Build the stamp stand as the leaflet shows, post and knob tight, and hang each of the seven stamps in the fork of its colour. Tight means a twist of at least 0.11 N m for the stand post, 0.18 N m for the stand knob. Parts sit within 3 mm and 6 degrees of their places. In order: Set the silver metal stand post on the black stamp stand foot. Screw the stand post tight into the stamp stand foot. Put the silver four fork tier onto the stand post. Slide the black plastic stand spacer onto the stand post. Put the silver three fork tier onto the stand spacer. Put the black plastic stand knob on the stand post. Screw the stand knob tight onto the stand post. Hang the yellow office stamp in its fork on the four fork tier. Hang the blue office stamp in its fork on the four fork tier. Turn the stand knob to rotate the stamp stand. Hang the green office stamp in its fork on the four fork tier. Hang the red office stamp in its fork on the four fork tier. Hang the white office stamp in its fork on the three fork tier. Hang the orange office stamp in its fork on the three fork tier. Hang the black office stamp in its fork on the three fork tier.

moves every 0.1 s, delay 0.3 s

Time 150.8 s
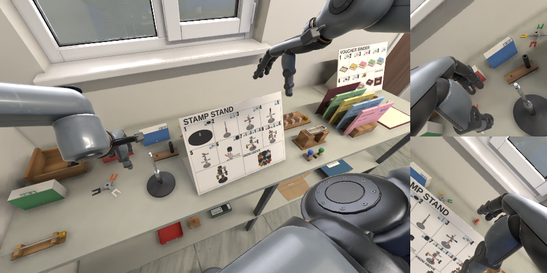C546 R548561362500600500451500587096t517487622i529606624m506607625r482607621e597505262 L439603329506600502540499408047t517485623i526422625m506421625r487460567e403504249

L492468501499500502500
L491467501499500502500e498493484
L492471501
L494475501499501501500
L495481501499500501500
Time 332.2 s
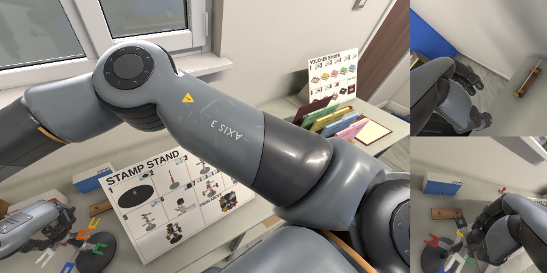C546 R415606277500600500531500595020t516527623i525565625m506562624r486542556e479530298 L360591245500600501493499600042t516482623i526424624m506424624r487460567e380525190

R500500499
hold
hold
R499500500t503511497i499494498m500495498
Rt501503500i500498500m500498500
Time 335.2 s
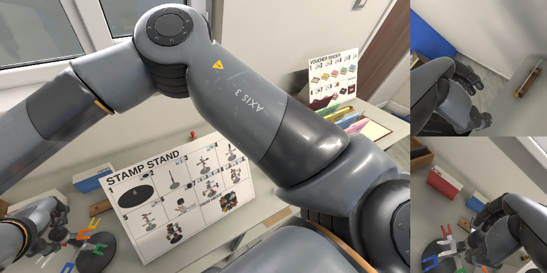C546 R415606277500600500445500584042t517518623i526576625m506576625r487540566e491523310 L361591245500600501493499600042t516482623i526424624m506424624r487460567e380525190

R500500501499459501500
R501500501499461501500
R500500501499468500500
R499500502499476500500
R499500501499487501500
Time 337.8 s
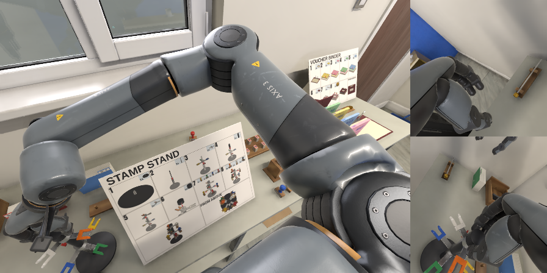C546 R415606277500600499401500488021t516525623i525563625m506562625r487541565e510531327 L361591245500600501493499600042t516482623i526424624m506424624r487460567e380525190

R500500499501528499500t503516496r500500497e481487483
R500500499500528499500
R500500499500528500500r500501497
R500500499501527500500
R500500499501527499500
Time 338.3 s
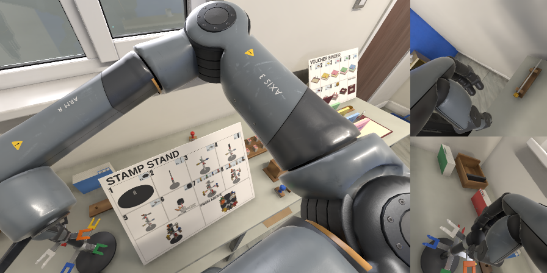C546 R415606277500600499407500537020t515525623i525563625m506561624r487541561e502523320 L360591245500600501493499600042t516482623i526424624m506424624r487460567e380525190

R499500499500528499500t504516496r500501498
R499500498500528500500
R499500498500527500500
R499500499500527499500
R499500499500528499500
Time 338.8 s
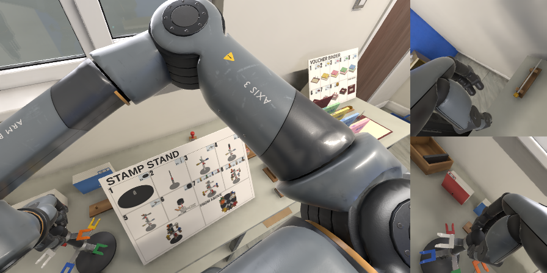C546 R415606277500600499439501579020t515525623i525562625m506561624r487542558e492522311 L360591245500600501493499600042t516482623i526424624m506424624r487460567e380525190

R499500498500528500500
R499500499500528500500
R499500499500527499500
R499500499500527499500
R499500499499528500500e489523492
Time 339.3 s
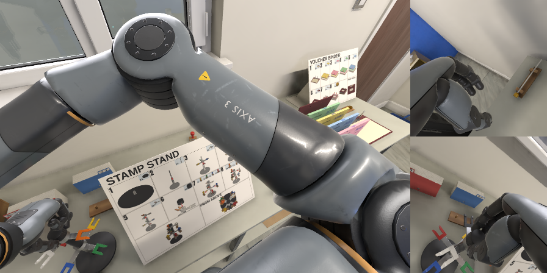C546 R415606277500600500487500599020t516525623i525562625m506561624r486542556e484525302 L360591245500600501493499600042t516482623i526424624m506424624r487460567e380525190

R499500499499527500500e491533498
R499501500499522500500e493530499
R499501500500517500500e495523498
R499500499500509500500
R499501499499503499500
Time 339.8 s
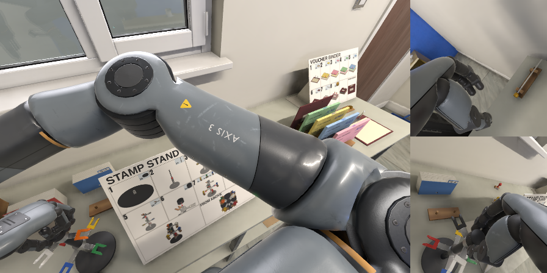C546 R415605277500600500538500593020t516525623i525562625m506561624r486542556e478535298 L360590245500600501493499600042t516482623i526424624m506424624r487460567e380525190

hold
hold
Rt504513497i499491497m500495498
Rt501505499i500497499m500498499
Rt500499500i500501500m500501500
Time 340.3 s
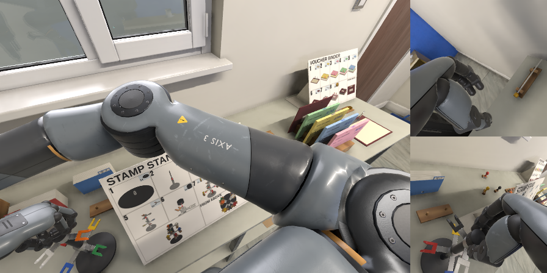C546 R415606277501600500552499585020t516525623i525563625m506561624r486542556e476542297 L360591245500600501493499600042t516482623i526424624m506424624r487460567e380525190

Rt500499500i500501500m500501500
Rt500498500i500501500m500502500
Rt500498500i500502500m500502500
R499500500t500495500i501505500m500505500r500500501
Rt501491500i501512499m500513499r500499505
Rt501494500i501510499m500514499
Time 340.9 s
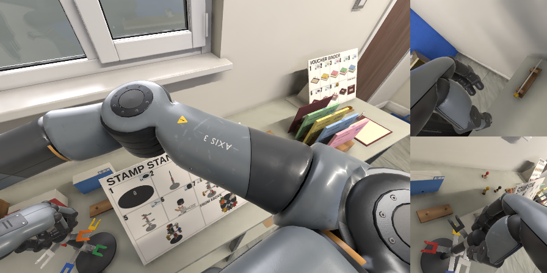C546 R415606277501600500552500585025t516523623i525565625m506564625r486542556e476542297 L360591245500600501493499600042t516482623i526424624m506424624r487460567e380525190

Rt501498500m500508499r500499505
Rt500502500m500501500r500499505
Rt500502500r500499505
hold
R500500499500500501500i500499500
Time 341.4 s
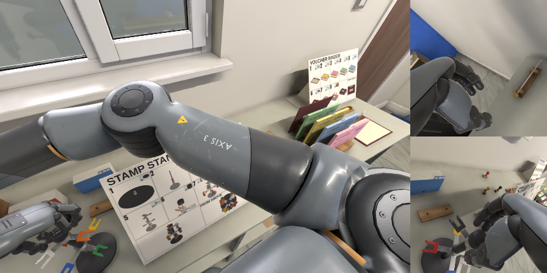C546 R415606277501600500552500585045t517516623i526576625m506578624r487541562e476542297 L361591245500600501493499600042t516482623i526424624m506424624r487460567e380525190

R501500499500499501500e501494500
R501499499500492501500e502484500
R500499500500482500500e505479502
R500499500500471500500e508470504
R501499500500462500500e513467509
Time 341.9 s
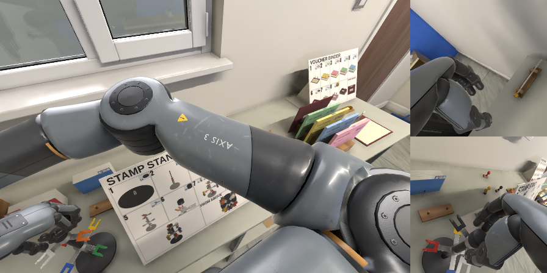C546 R415606277500600500550500586042t517518623i526576625m506576624r487540566e476540297 L361591245500600501493499600042t516482623i526424624m506424624r487460567e380525190

R501499500500458500500
R501500499500457500500
R500499500500457501500
R501500500500457501500
R501500500500457500500
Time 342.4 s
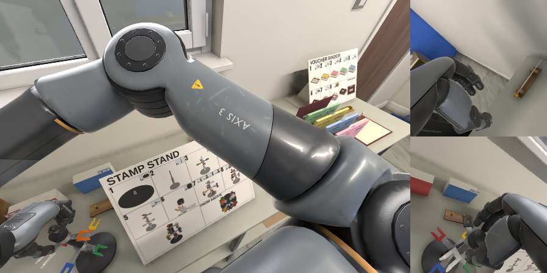C546 R415606277500600500487500599042t517518623i526576625m506576624r487540566e482526301 L360591245500600501493499600042t516482623i526424624m506424624r487460567e380525190

R501500500500457500500
R501500500499457500500
R501500501499458500500
R500500501499458500500
R500500501499459500500
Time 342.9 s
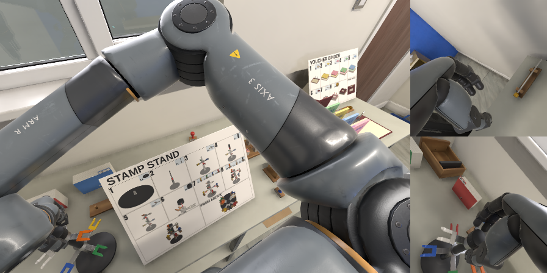C546 R415606276500600500418500557042t517518623i526576625m506576624r487540566e496521314 L360591245500600501493499600042t516482623i526424624m506424624r487460567e380525190

R500499502499466501500
R499500502499475501500
R499500501499486500500
R499500500499495500500
R499500500
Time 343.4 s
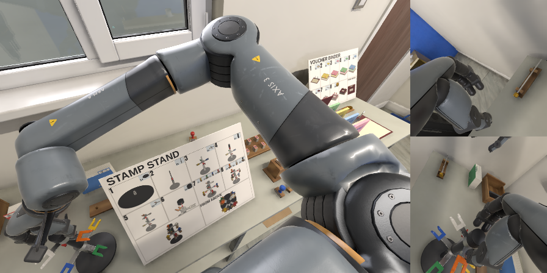C546 R416606276499600500401499488042t517518623i526576625m506576624r487540566e509529326 L360591245500600501493499600042t516482623i526424624m506424624r487460567e380525190

hold
Rt500501500i500499500m500499500
Rt500505500i500495500m500496500
hold
Ri500496500m500496500
Rt500504500i500496500m500496500
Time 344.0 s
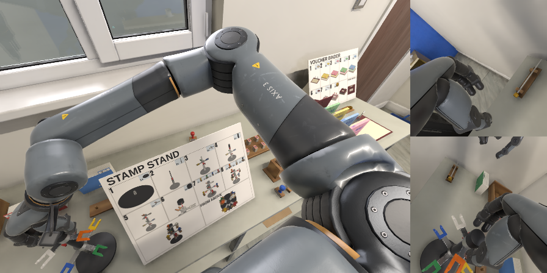C546 R415606276499600499402499480041t517518623i526575625m506576624r487540566e511533328 L361591245500600501493499600042t516482623i526424624m506424624r487460567e380525190

Ri500496500m500496500
Rt500504500i500496500m500496500
Rt500499500i500496500m500496500
Ri500496500m500496500
R500500500i500496500m500496500
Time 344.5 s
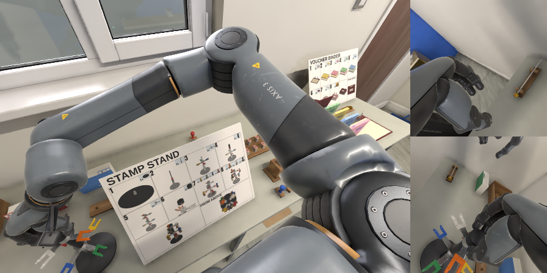C546 R415606276499600499402499480029t517523624i525568625m506569624r487540566e511533328 L361591245500600501493499600042t516482623i526424624m506424624r487460567e380525190

Ri500499500m500496500
Ri500501500m500496500
Rm500496501
R501500500500505500500t500502500i500499500m500501500
R501501500500511500500t501507499i500496499m500498499r500500499
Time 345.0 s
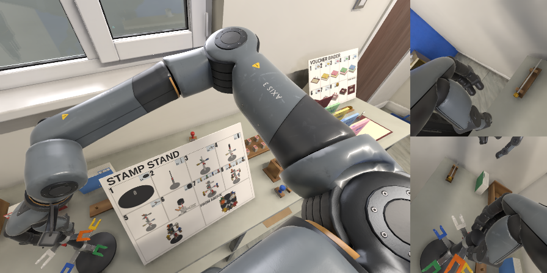C546 R415606276499600499402499480025t516522624i525565625m506563624r487540566e511533328 L361591245500600501493499600042t516482623i526424624m506424624r487460567e380525190

R501501499501518499500t501508499i500495499r500500497
R500501499501524499500t501508499m500496499
R500500499500527500500t501509498i500495498m500496498r500500497
R500500499500527500500t502510498i500494499m500495498r500500497
R500500499500527500500t502512497
